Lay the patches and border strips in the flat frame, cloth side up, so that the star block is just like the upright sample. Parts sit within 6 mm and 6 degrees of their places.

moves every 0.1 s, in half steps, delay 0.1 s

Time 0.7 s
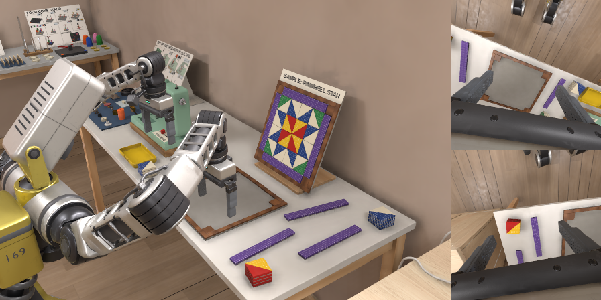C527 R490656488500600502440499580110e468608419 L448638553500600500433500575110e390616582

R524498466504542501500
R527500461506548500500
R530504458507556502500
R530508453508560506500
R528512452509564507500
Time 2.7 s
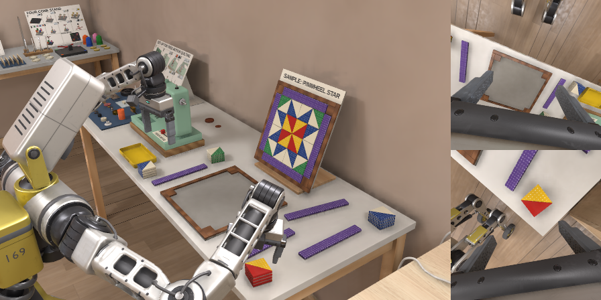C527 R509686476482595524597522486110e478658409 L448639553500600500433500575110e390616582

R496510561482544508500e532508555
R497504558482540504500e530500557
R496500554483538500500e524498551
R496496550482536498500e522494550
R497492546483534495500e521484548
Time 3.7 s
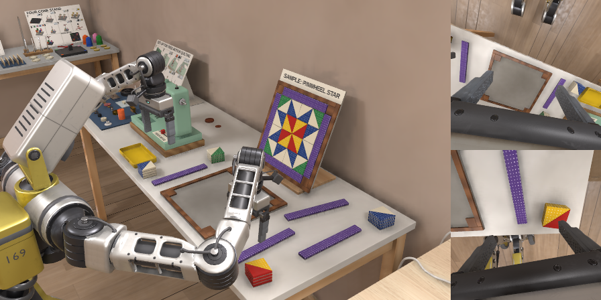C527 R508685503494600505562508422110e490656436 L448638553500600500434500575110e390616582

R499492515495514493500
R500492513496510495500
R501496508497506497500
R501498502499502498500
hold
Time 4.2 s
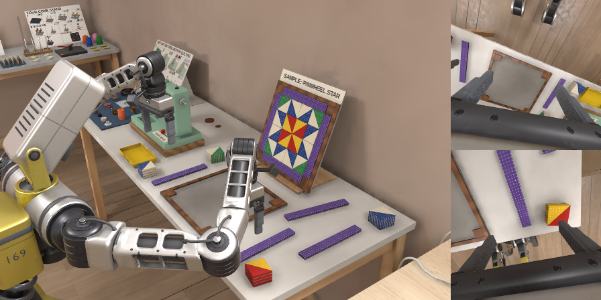C527 R508683507500600500552500415110e492653441 L448638553500600500433500575110e390616582

R500500500
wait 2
B502500495
B508500483
B516500468
R501502497 B523499454
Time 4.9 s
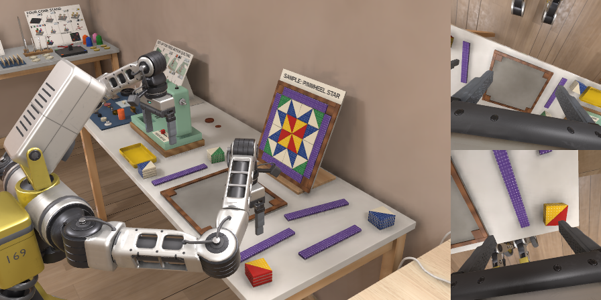C527 R509683505500600500551500414110e492653440 L450638552500600500435500576110e393616582

R501502497 L504500499 B528498443
B531498436
B533498432
B533498431
R499500498 B532498433
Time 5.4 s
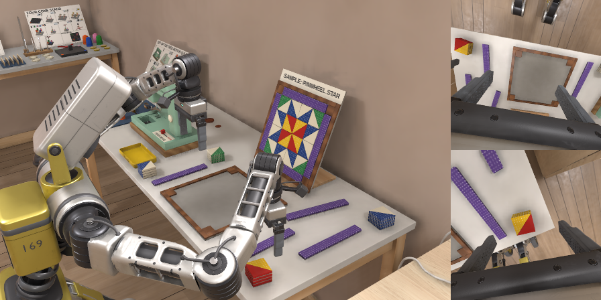C527 R522683483500600500530500405110e491653423 L476638542500600500453500588110e427616584

B529498439
B524499449
L498500501 B518499462
R499498503 B512500476
hold
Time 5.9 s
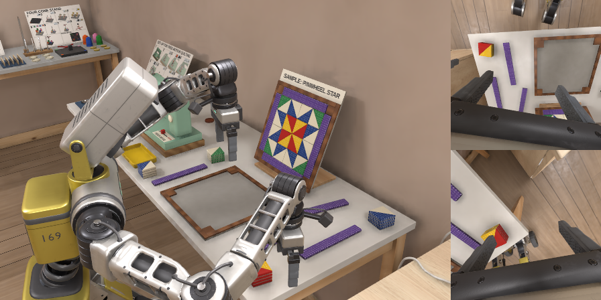C527 R530683458500600500509500400110e486653406 L498638526500600500474500597110e461616578

R501500504 L499500503 B504500507
B509500522
B517500537
R503502503 L503502503 B524501549
B529502559
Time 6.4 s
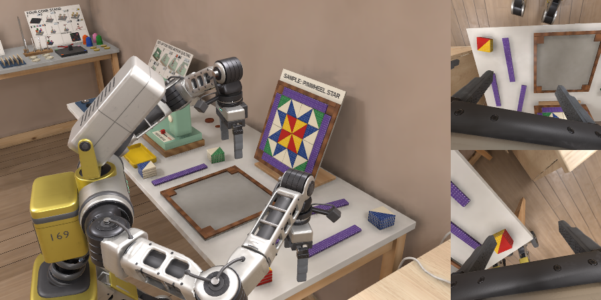C527 R537683467500600500514500401110e496654413 L501638533500600500469500595110e460616583

L499500504 B532502566
B533502569
B533502569
R498498501 B531502566
B527502559
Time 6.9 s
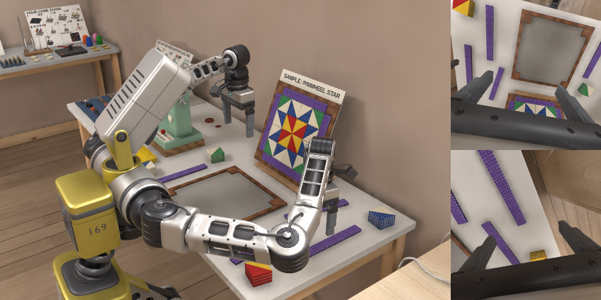C527 R558683509500600500538500408110e531653447 L506638564500600500446500584110e454616602

L499500498 B522501548
B517500535
R501500497 B510500521
L501500497
R499500496
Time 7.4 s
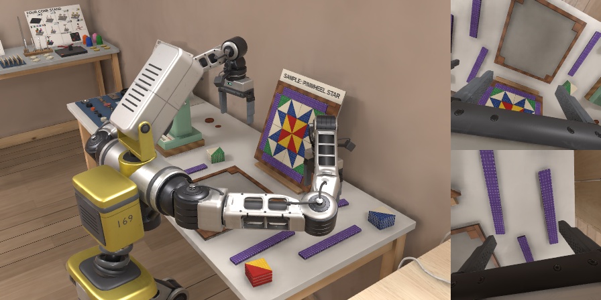C527 R565683539500600500553500415110e549653473 L505639584500600500433500574110e447616613

hold
hold
hold
hold
R501492502500500500489 L491512505500500500489e485498512
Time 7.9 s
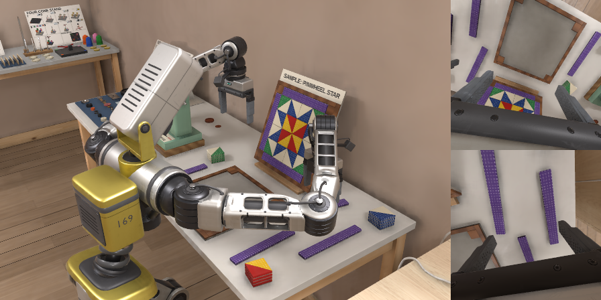C527 R565683538500600500553500415110e549654472 L505639584500600500433500574110e447616612

R501486504500500500478e501486504 L477526512500502500478e467496526
R504484511500502500500e501480510 L455548524500504500500e444496545
R510488518500504500489e502482518 L437572532500504500489e420500557
R516496528500506500500e503482527 L416590544498506501500e405522569
R521504537500508500489e503480533 L399600552498508501489e397548574
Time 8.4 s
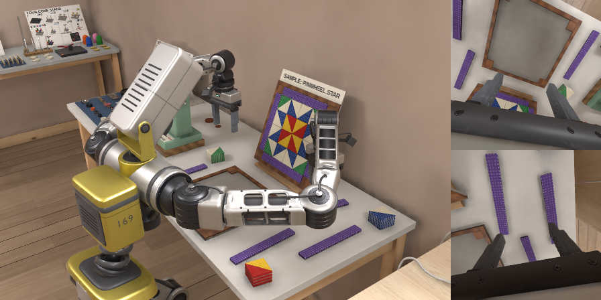C527 R566680541500600500551500414077e549650475 L493652590501600501435500576077e435616622

R525516548500508500500e501482540 L393606556500508500500
R530530555500510500489e500488549 L391606557501508502489
R534550560499512498500 L390604555501508502500
R534566562501512497489 L390606555501508502489
R532576555502512499500 L391606557499508503500
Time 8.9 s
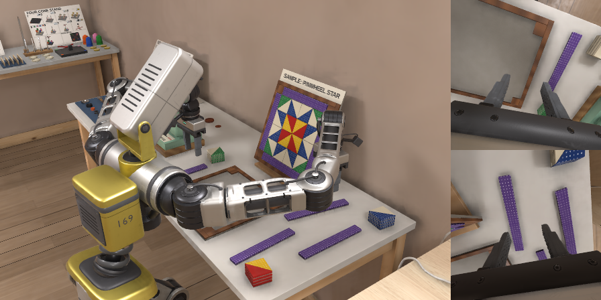C527 R574689556500600499543500410044e550647488 L463681605501600500441500581044e403633638

R527578548500510500500 L396602553498506501500
R522572539500508500500 L410592544500506500500
R516562528501506497500 L426578536
R510544518 L450556526501504502500
R506526513500502500500 L470534517
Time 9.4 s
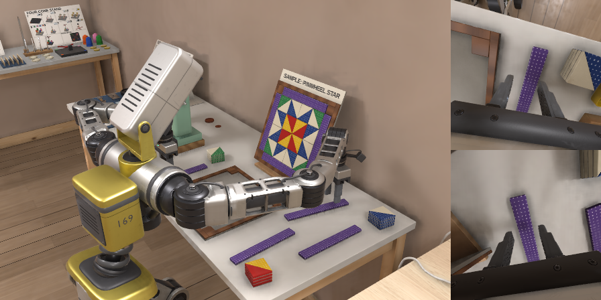C527 R580707566500600500535500406044e548655502 L439706618500600500446501584044e370650634

R505512507 L488514508
L496504501
L500500500
hold
L501502502
L502516499
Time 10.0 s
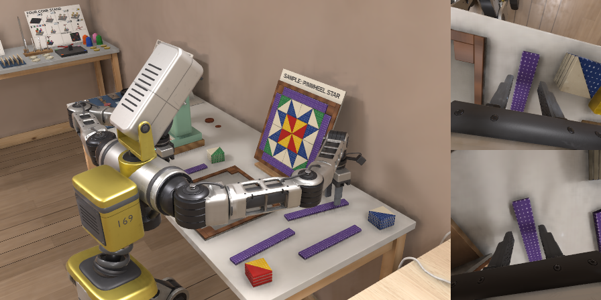C527 R581709568500600500535500406044e547656504 L436710619500600500447500585044e365652632

L503528497
L501522497
hold
hold
L500500500500500500480
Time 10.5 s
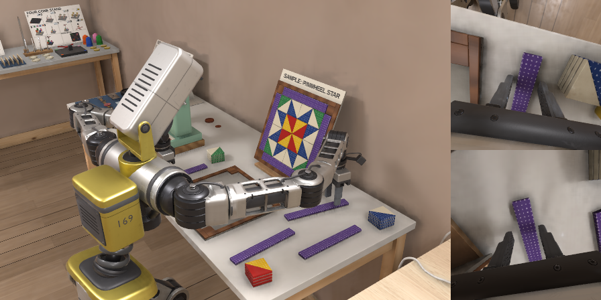C527 R581709568500600500535500406044e547656504 L436714619500600500447500585044e366653632

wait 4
L500500500500500500494
hold
hold
L512474492
L527450480
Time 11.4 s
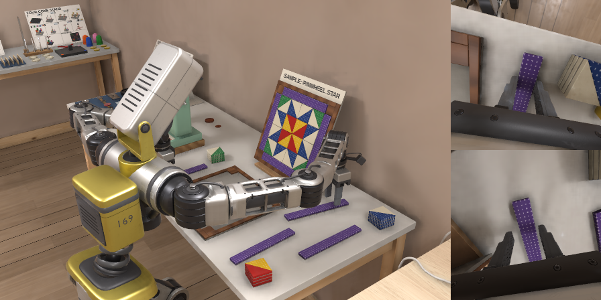C527 R581709568500600500535500406044e547656504 L437712618500600500446500584029e367652633

L549452464e569472527
L568466451499500503500
L578488443497500503500
L573506443497500503500
L555514458
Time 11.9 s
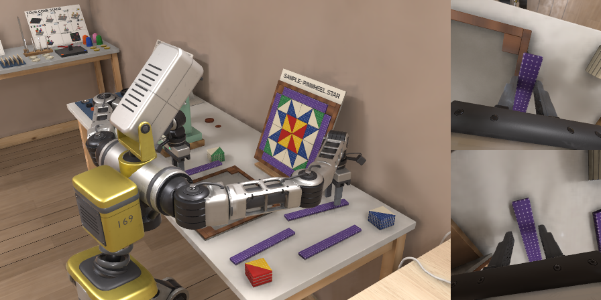C527 R581709568500600500535500406044e547656504 L455705605497600499447499585029e393646640

L534512476
L515508488
hold
hold
hold
R506510498 L497508499
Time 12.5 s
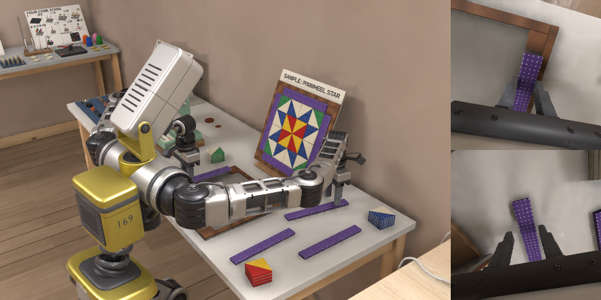C527 R581709568500600500535500406044e547656504 L459707602498600499447500584029e400647641

R509520497 L495516498500502500500
R506522498 L495516498
R502518499 L498512501
R500510500502500499500 L503508501
R500504500502500499480 L505504502
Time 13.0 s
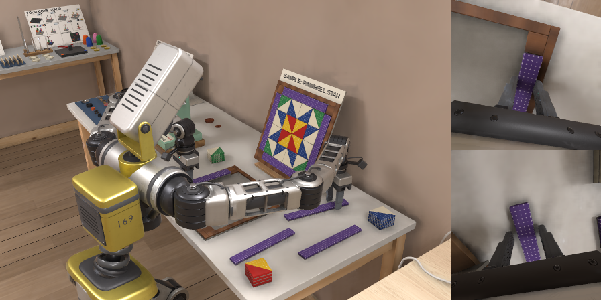C527 R582714567500600500535500406044e547658505 L459710601497600499447500585029e400648641

L503506503501498497500
L499510503502498495500
L497508503
L497504503502500499515
R500500500500500500494 L499502503500500500509
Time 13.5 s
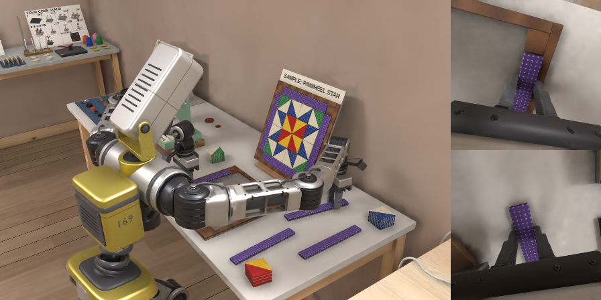C527 R582714567500600500535500406029e547658504 L459712602500600500446500584030e399649641

L498502501500500500500
hold
hold
L500500500
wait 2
R495470498500502500500 L501472504500498500500e496482499
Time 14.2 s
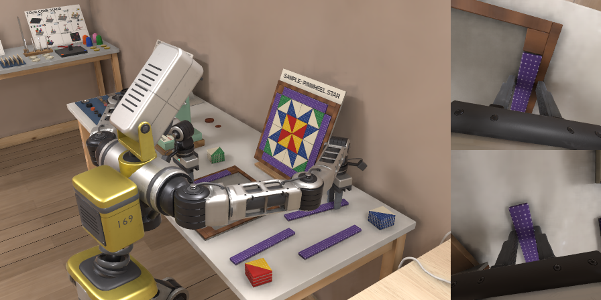C527 R582714567500600500535500406029e547658504 L459712602500600500447500585038e399649641

R487442494500508500500 L506444511500492500507e495468498
R469438483500522500500 L512440528500480500500
R442454474500536500500 L521456548500466500507
R411472476500554500500 L533474571500448500500
R385488485500568500500 L540488592500432500507
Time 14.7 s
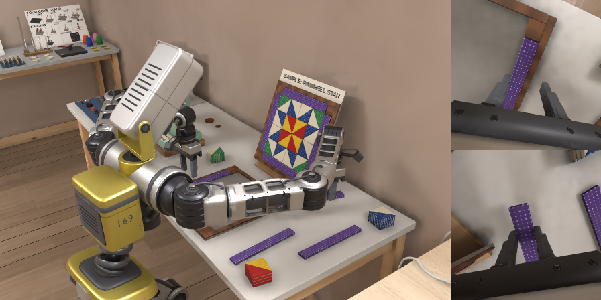C527 R573702563501600501514501401029e549654493 L463700610500600500430500572052e397644640

R372498509498576501500 L548498606500422500500
R371504536498578501500 L550502614500418500508e530498500
R380510563498578501500 L551506616502418499500e538496499
R392516578498578501500 L550508612502420499507e546500499
R409522580500570500500 L542512597502432499500
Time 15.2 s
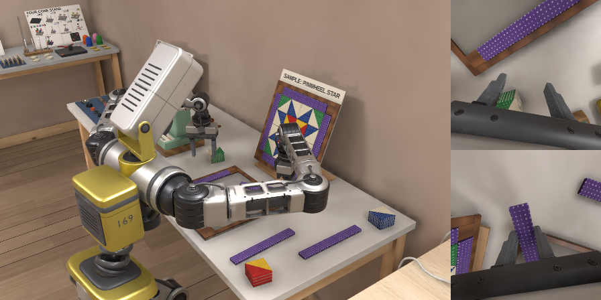C527 R542702569502600499451500413029e548655499 L474699637500600499401500512067e402644641

R430524573500558500500 L533514577502446499500
R453518552500540500500 L524510551502462499500
R473512533500524500500 L515506531502478499500
R488506515502512499500 L507504514502490499500
L503502503
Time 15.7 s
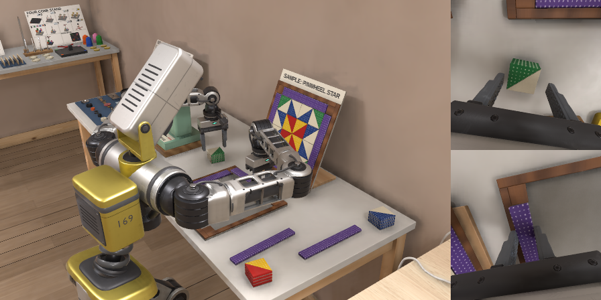C527 R525707586502600497417500445029e542657518 L483702656500600499406500467074e412645640

hold
hold
R501508497 L502516499
R504514494 L504530499
R503516497 L502524499501502502500
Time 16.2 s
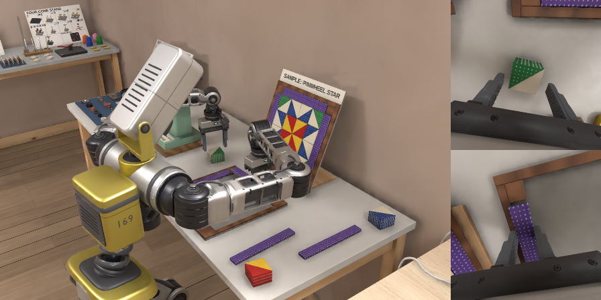C527 R525708586502600498416500446029e542658518 L483703656500600500406500466074e413646640

R502512499 L500508500500502500475
R499508503
R497504503501502502500
R499506503503502503500
R503510501503500503500
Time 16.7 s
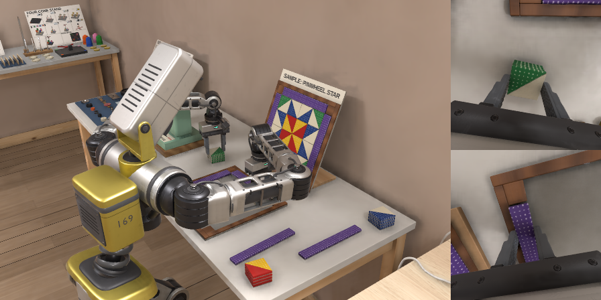C527 R525710586501600498415500447029e542659518 L483706656500600500406500466055e413647640

R503508501503500503500 L500500500500500500493
R503502501503500501515 L500500500500500500504
R503500501500500500509
hold
hold
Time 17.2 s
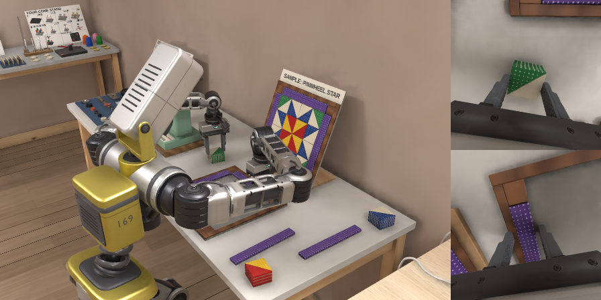C527 R526712587500600500415500447038e542660516 L483706656500600500406500466055e413647640

hold
hold
R503486497500498500500 L501488497500496500500
R509474490500492500504e507478489 L502478493500492500500
R525474474500480500500 L504478482500480500500
R542482458500468500500 L508486470500464500500
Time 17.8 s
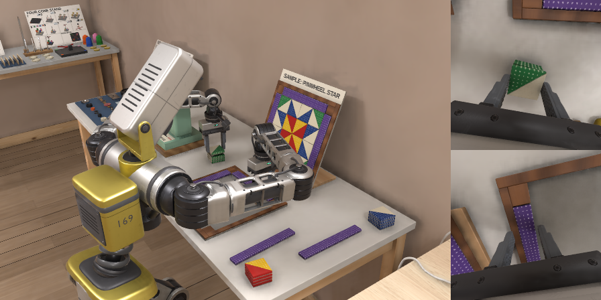C527 R528708584500600500420500440042e544657514 L484703654500600500409500459055e413645640

R562490436500450500500 L515492452501446502500
R580496419500436500500 L519496438500430500500
R591500409500428500500 L522500429500418500500
R594502406500424500500 L522502424500412500500e523488494
R595502403500424500500 L522504423500408500500e523482492
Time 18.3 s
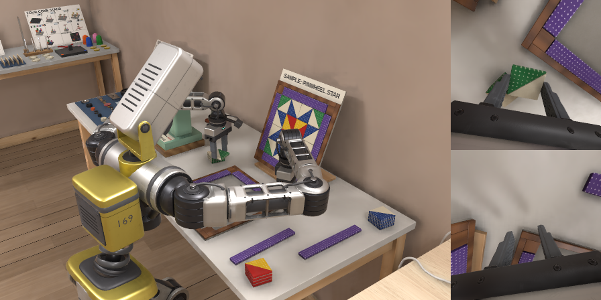C527 R548706565500600500461500408042e549656495 L488702639500600500448500415055e416644639

R595504403500424500504 L522506423499408498500
R596506405498422501500 L522512424499410498500
R593508408497424499500 L521518427500414500500
R582510419499434498500 L518522437498426501500
R566510433500446500500 L515520450498442501500
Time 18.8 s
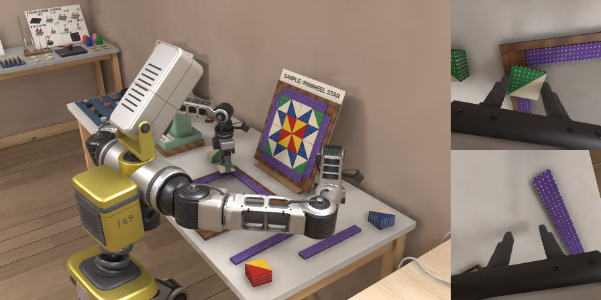C527 R576708536500600500536500407046e549656470 L495706617500600500534500406055e426642636

R546508454500462500500 L510516469500460500500
R527506474500478500503 L506510481500476500500
R512502487499490498500 L501504491500488500500
R503500497499496498495
hold
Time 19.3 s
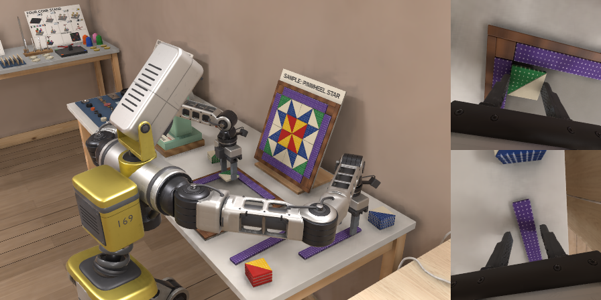C527 R583710529500600500554500416044e548656466 L496708612500600500553500415055e429642635

hold
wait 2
R504508499 L500508500499500498500
R508518497500502500500 L502516499
R506522498 L501514502
R502518499 L501508504
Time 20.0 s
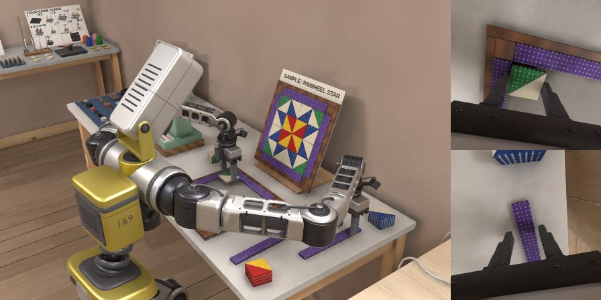C527 R584712529500600500553500415044e548657467 L496710612501600500553500415055e429644635

R500510500
hold
hold
R498500501500500500480 L501500502500500500519
hold
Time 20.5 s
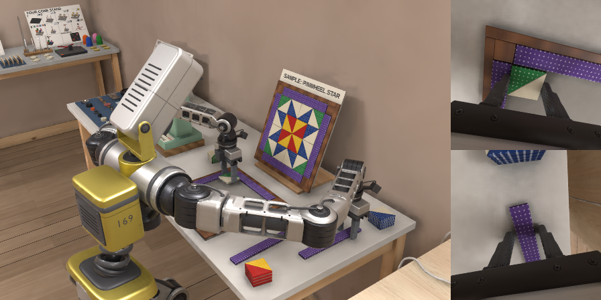C527 R584714529500600500553500415044e548658467 L497711613501600500553500415055e429644635

R500500500 L500500500
hold
hold
R500500500500500500494
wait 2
R494470502 L499476503
R486442507 L498452507
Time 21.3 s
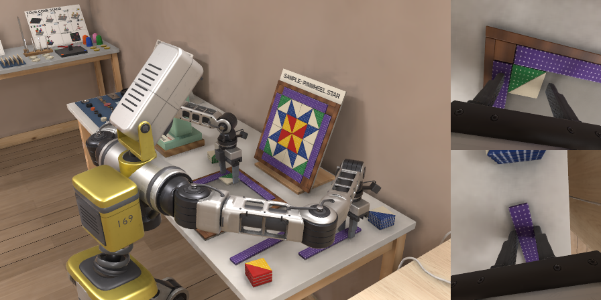C527 R584714529500600500553500415029e548658467 L496711613500600500553500415074e429644635

R464440519 L493454522500502500500
R440454534 L488470538500506500500
R411472550502500499500e504486511 L483484555500508500500
R390486562 L478494571500510500500
R379496567500500500500 L473500588501512502500
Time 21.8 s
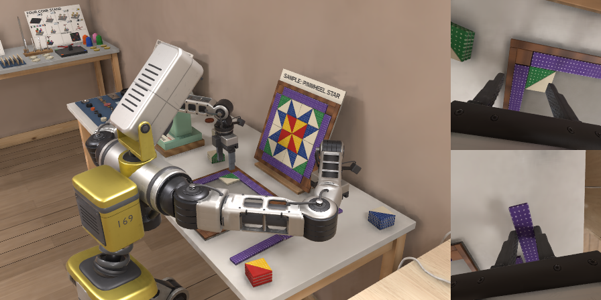C527 R567701538501600501553500415029e548654468 L493701623501600500549500413074e423641637

R374502569500500500500 L471502599501514502500e461502509
R374510569 L471506599500514500500
R377516566502500499500 L473508592500514500500
R388522560 L476512576500512500500
R406522552 L482512557500508500500
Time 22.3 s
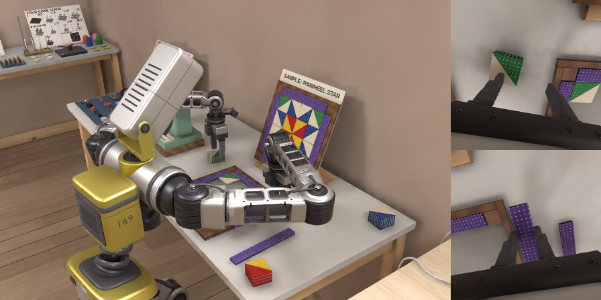C527 R533703557503600501553500415029e550655484 L486703649500600500537500407074e415643639

R434518536 L489508540502506499500
R461512522 L493504523
R481506511 L497502510
hold
hold
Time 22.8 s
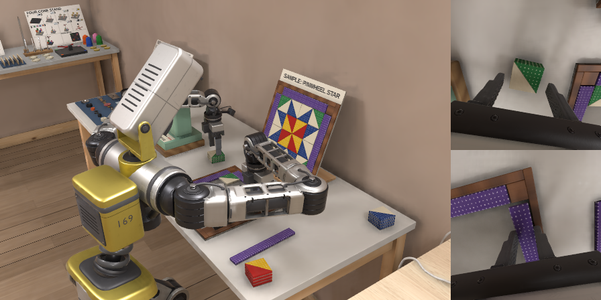C527 R520707564502600501553500415029e549657498 L483704656501600500534500406074e413644640

L500500500
L500502500
R504506501e500494500 L502516499
R505514502 L503530501
R504514501 L503522501
R502512499 L502506499500500500475
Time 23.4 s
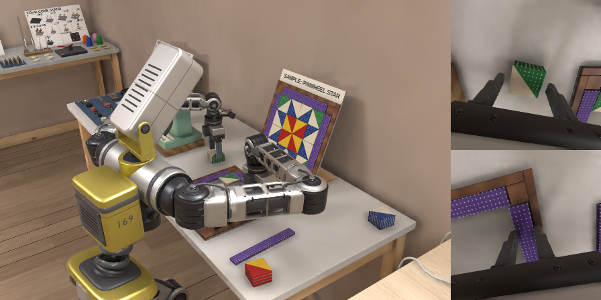C527 R520709564502600501553500415029e549657498 L483709656500600500534500406074e413646640

R497508497
R497506497
R499508498499500503500
R499510498498500505500
R501508497 L500502500500500500493
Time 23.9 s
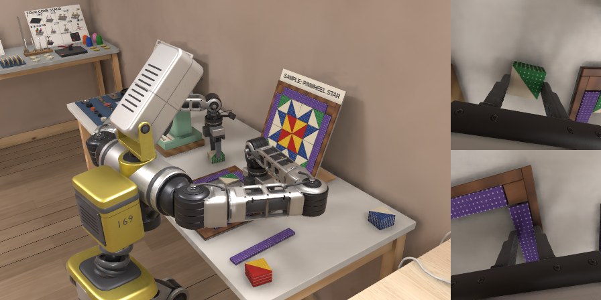C527 R520711564500600501553500415029e549659497 L484709656500600500534500406055e414646640

R503504497498500501514 L500500500500500500504
R502502499500498500509
hold
hold
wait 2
R501486497 L502482495
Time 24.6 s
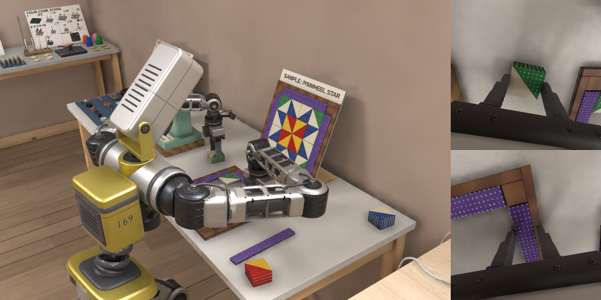C527 R520712563500600501553501415038e549659497 L484709656500600500534500406055e414646640

R502472495499500498504 L505464485
R504472486 L515462463500498500500
R507482478 L527474438501494502500
R512492466499498503500 L542488409501492502500e535482490
R516498454 L552496387500492500500e546482486
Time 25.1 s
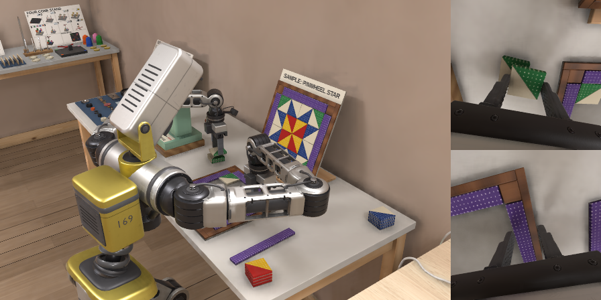C527 R521707560501600500553500415042e549656494 L487702648500600500536500407055e416643639

R521500444500498500500 L554500375497492499500
R522500435 L556500370497490499500
R524502428500496500500 L556504370500490500500
R526504428500496500504 L556508370500490500500
R524506435 L556514370500490500500
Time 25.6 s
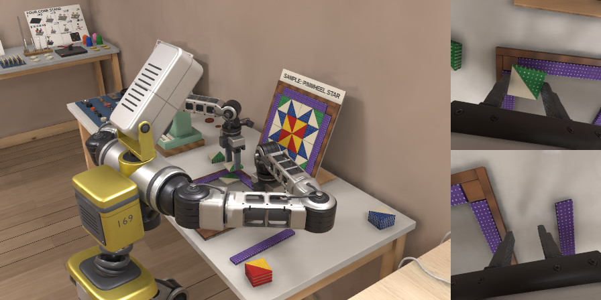C527 R527707544500600500556500417042e549656476 L502702614500600500544500410055e433640633

R520508442498498501500 L555520373499490498500
R518510454 L551522385499490498500
R513510466500498500500 L543520405499492498500e564504442
R509508476 L530516434499494498500
R504504486499498498503 L518508460
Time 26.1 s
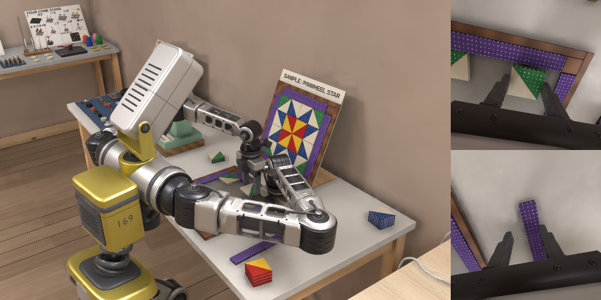C527 R532709530500600500557501418046e545656459 L516707581500600501552500415055e455641617

R501502496 L509504482
R501500497498500501495
hold
R500500500
hold
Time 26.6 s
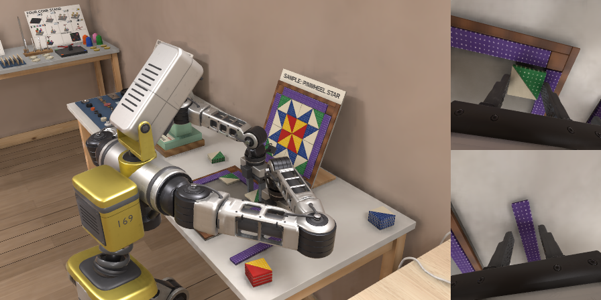C527 R533709528500600500558500419044e545656457 L519708576501600500553500415055e458642614

hold
R502516499 L500508500
R504532499 L499516498
R504524499500502500500 L501516497
L504508499
R500500500
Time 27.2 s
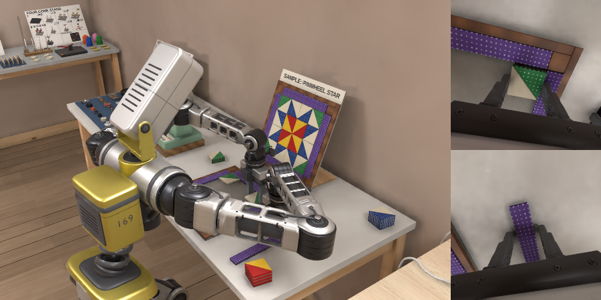C527 R533714527500600500557500418044e545658456 L519711576501600500553500415055e458644613

hold
R500500500500500500480
L500500500
hold
hold
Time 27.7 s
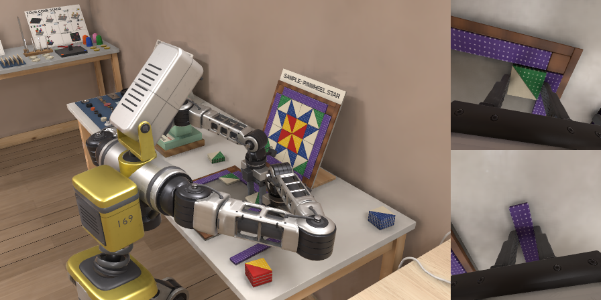C527 R533714527500600500557500418029e545658456 L519711576501600500553500415055e458644613

R500500500500500500494 L500502500500498500519
hold
L500500500
hold
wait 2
R497470503502498499500 L499482504
